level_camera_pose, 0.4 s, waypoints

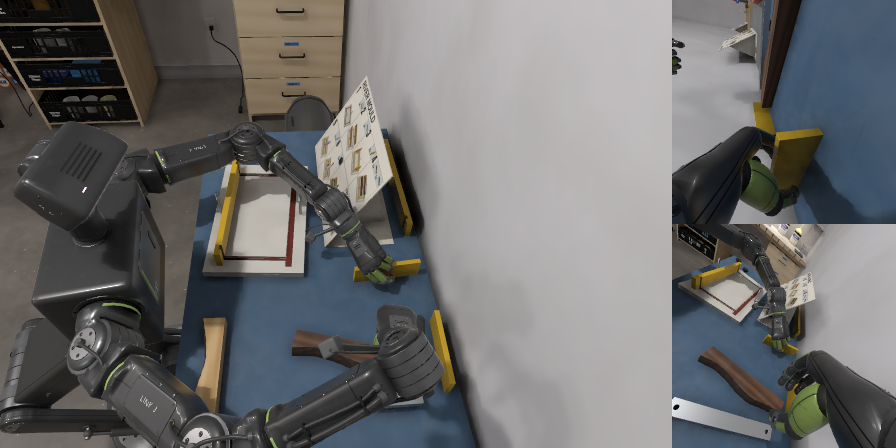R 109 706 311, 1 100 0, 12 0 99, 35, tips 15 22 124, 21 71 125, 4 72 125, -12 72 121, -28 74 109. L 161 913 612, 69 71 13, -18 0 98, 34, tips 15 -22 124, 23 -71 125, 7 -71 126, -10 -40 66, -22 -39 60. Base. Camera 946, 3 77 64, 100 -4 0
R527677328501600500512500599035t500500500i500500500m500500500r500500500l500500500 L540728403569571513482500598034t500500500i500500500m500500500r500500500l500500500 B500500500

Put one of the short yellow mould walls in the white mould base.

Ri500501500 L540728403569571512482500598023t500495500i500505500m500507500
